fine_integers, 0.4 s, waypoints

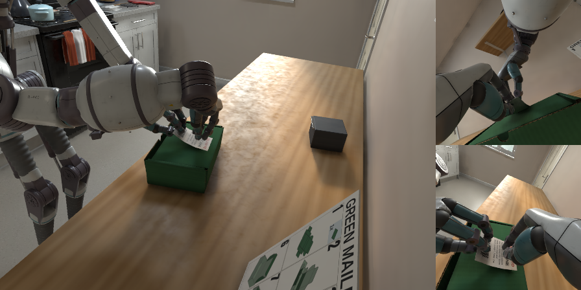R 768 -55 968, -19 11 -98, 11 99 9, 0, tips 21 51 152, 30 64 154, 6 62 154. L 702 -66 968, 84 22 -49, -46 -18 -87, 0, tips 21 -48 153, 29 -64 154, 6 -67 153. Base. Camera 1087 -781 1416, -29 80 -52, 92 38 7
76772,-5474,96811,-1510,-29332,-1444,0,2089,5100,15247,3002,6395,15431,552,6214,15358,70247,-6648,96799,-17769,12851,-8102,0,2071,-4820,15308,2949,-6377,15383,588,-6656,15315,0,0,0

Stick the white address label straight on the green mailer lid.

76835,-5411,96059,-1487,-29354,-1429,0,2273,5978,14956,2951,5712,15163,561,6131,15314,69799,-6707,96740,-17768,12850,-8105,25,2109,-5591,15082,2908,-5720,15083,611,-6308,15144,-3,0,-1
